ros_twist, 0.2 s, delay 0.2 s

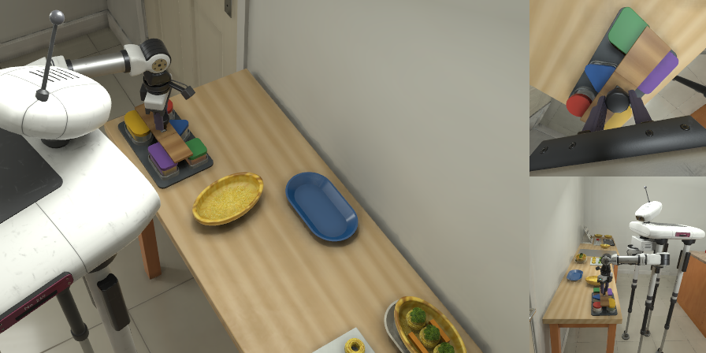R 552 255 106, 0 0 -100, -77 -63 0, 38. Base. Camera -113 -763 1418, 45 42 -79, 73 -69 5

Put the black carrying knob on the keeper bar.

twist: {linear: {x: 0.001, y: -0.002, z: -0.007}, angular: {x: 0.00, y: 0.00, z: 0.00}}
gripper: {position: 0.029}
cmd_vel: {linear: {x: 0.000, y: 0.000}, angular: {z: 0.00}}
